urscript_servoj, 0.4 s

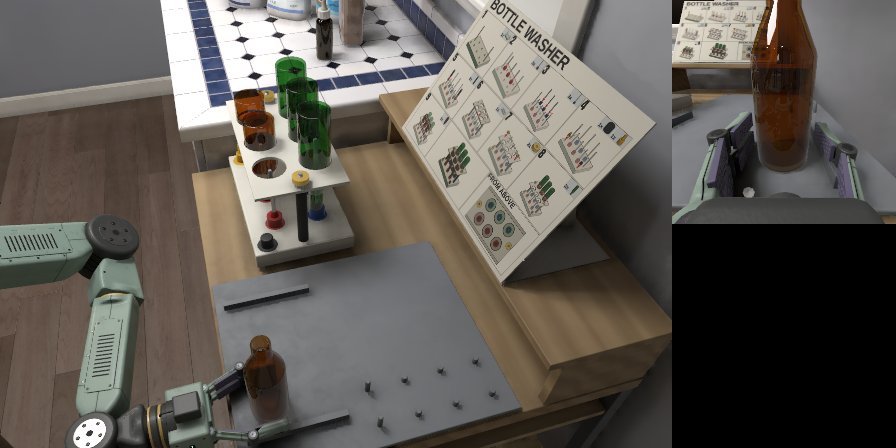R joints -38 61 116 128 38 -97 -90, 717 -195 832, 100 0 0, 0 -100 0, 77. Torso joints 620. Base. Camera 689 -602 1582, 21 68 -70, 96 -28 1
servoj([-0.6653, 1.0645, 2.0163, 2.2424, 0.6640, -1.6954, -1.5658])
rq_move(90)
set_torso([0.620])
set_base([0.000, 0.000, 0.0000])

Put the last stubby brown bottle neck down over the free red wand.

servoj([-0.6655, 1.0653, 2.0141, 2.2441, 0.6622, -1.6954, -1.5641])
rq_move(156)
set_base([0.000, 0.000, -0.0002])
